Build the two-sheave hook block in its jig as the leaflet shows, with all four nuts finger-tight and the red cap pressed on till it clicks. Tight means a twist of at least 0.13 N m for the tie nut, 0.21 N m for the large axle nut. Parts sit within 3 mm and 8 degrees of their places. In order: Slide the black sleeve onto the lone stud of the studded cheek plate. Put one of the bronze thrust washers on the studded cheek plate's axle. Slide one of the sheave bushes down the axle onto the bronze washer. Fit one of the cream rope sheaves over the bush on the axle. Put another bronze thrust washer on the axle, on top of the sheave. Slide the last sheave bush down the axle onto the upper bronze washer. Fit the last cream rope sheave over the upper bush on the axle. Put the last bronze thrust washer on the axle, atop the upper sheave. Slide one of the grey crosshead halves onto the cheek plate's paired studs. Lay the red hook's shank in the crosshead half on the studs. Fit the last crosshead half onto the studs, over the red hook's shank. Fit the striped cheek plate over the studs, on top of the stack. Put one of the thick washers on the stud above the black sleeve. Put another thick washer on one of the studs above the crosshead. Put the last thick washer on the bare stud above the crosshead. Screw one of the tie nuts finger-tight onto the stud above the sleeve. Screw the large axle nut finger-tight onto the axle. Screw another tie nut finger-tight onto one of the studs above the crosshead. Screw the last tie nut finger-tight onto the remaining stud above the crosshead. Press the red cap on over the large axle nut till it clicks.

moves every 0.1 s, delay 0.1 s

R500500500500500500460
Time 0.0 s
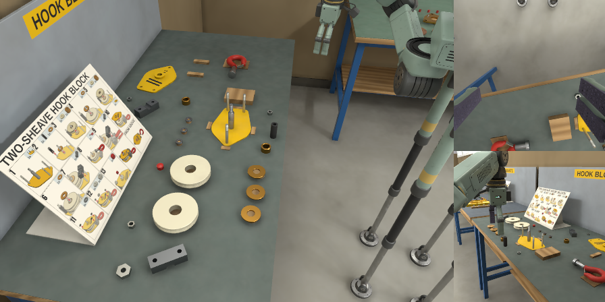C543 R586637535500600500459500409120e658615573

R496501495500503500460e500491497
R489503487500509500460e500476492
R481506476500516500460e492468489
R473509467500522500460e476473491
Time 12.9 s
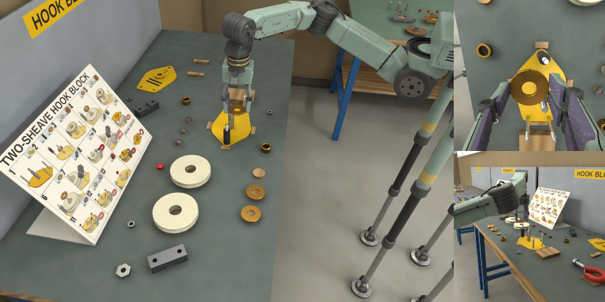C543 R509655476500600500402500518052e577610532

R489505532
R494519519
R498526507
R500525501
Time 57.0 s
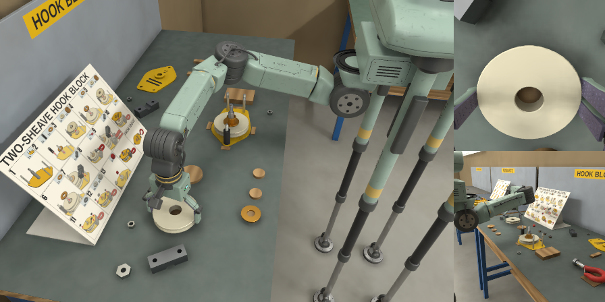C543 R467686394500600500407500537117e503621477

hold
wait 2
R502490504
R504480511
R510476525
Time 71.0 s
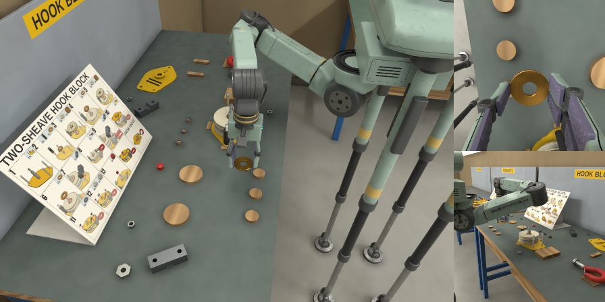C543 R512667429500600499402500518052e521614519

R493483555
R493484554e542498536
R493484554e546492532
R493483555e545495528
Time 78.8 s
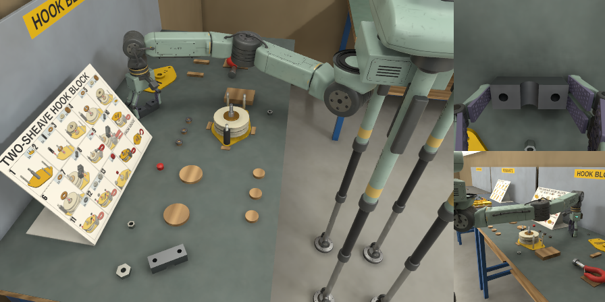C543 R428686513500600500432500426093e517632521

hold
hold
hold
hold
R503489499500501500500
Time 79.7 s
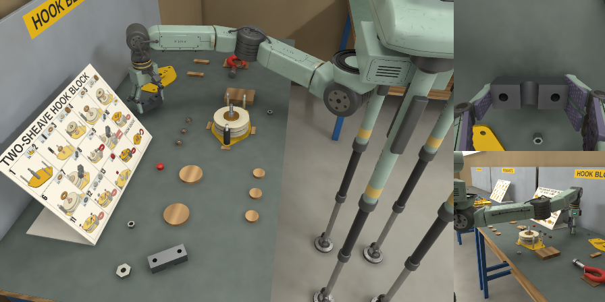C543 R433678513500600500427500432088e521629524

R548479499499517500500
R550479498499518499500
R550479499499518499500
R550479499499518499500
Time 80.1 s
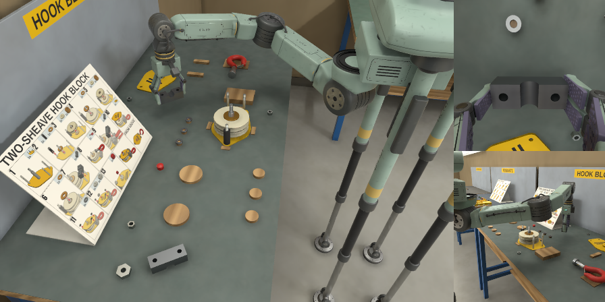C543 R454670513499600500412499452088e537624539

R550480499499517499500
R550480499499517499500
R549479499499518499500
R549479499500518499500
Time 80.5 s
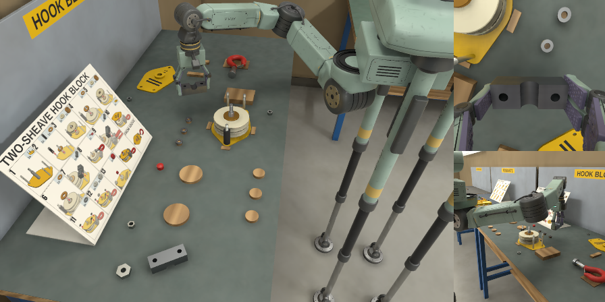C543 R474662512499600500403499475088e554620548

R550479499500518499500
R550479499499518499500
R549480499499517499500
R544482499499515499500
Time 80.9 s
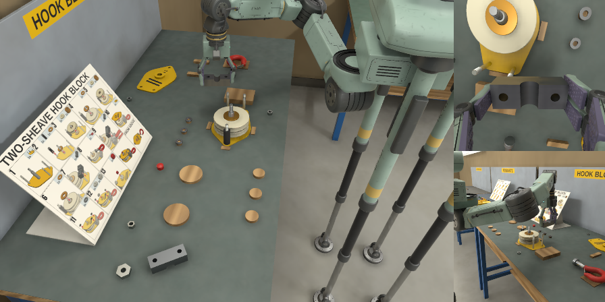C543 R496654512499600500400499502088e572614553

R537487499500513499500
R524498499500509499500
R513507499500505499500
R504507500499502499500
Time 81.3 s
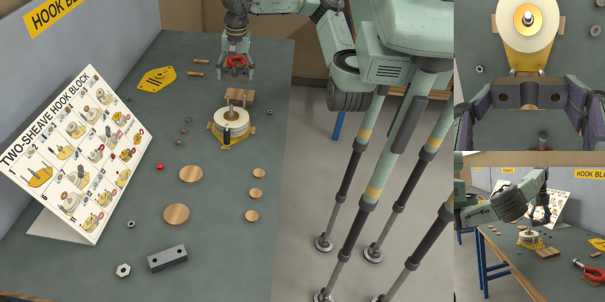C543 R509652512500600500402500518088e586611553

hold
hold
hold
R500509499
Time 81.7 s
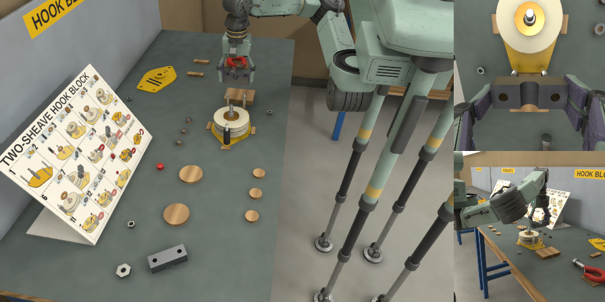C543 R509653512500600500402500519088e587612554

R501520499
R501525500
R500521500
R500516500
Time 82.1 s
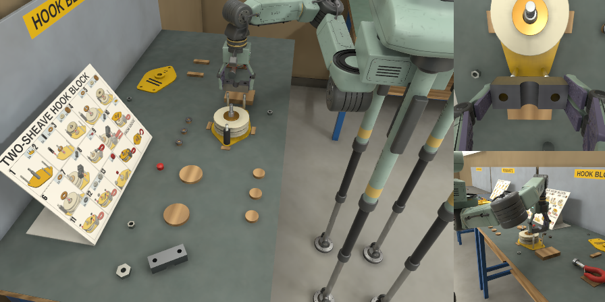C543 R510662512501600500402501519088e587616555

R500510500
R500504500
hold
hold
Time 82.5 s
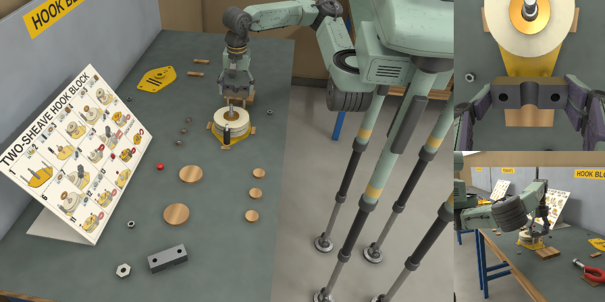C543 R510666512500600500402500519088e587618556

hold
R501506500
R501515500
R500521500
R500522500
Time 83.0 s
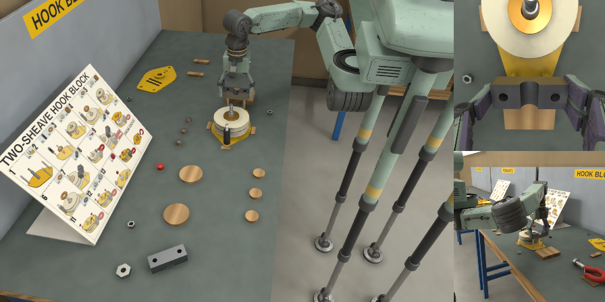C543 R510670512500600500402500519088e587620556

R500523500
R500523500
R501519500
R501514499
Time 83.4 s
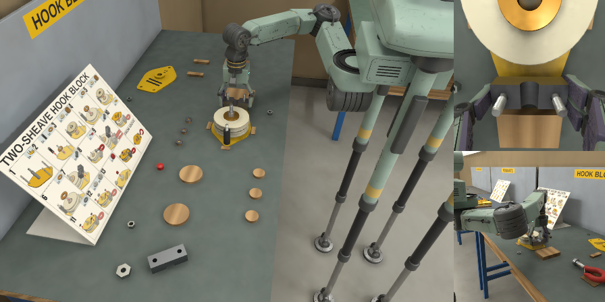C543 R510680512501600500402501519088e587625557

R500507500
R500502500500500500514
R500500500500500500511
hold
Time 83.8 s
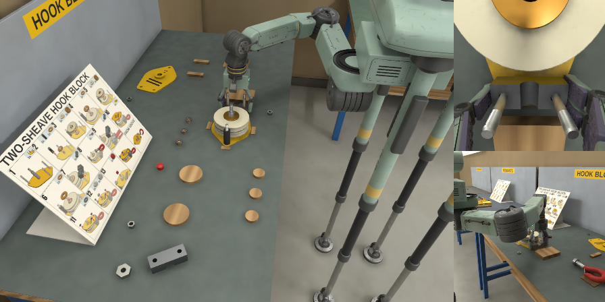C543 R510684511500600500402500519088e587627558

hold
hold
hold
R500489500
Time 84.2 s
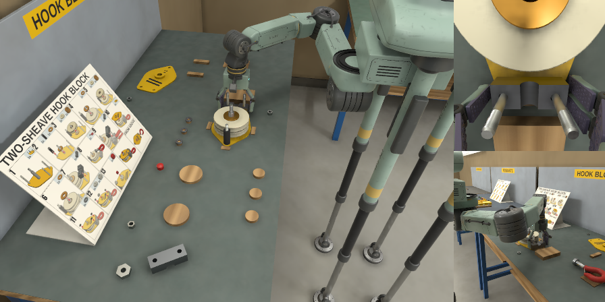C543 R510684511500600500402500519099e587627558

R500475500
R500461500
R501456503500499500505
R501462515500497499500
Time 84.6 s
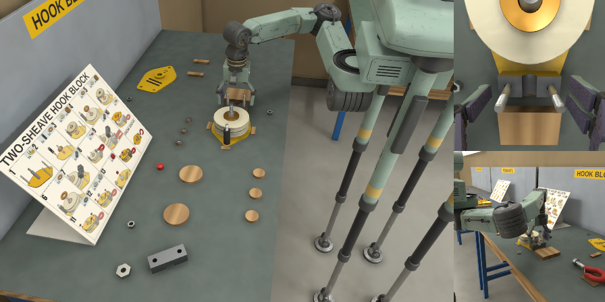C543 R510675511500600500402500519099e588623557

R502475530500494499500
R502490543499491500500e521494498
R502501550500489500497e522499499
R503505552501489500500e517505500
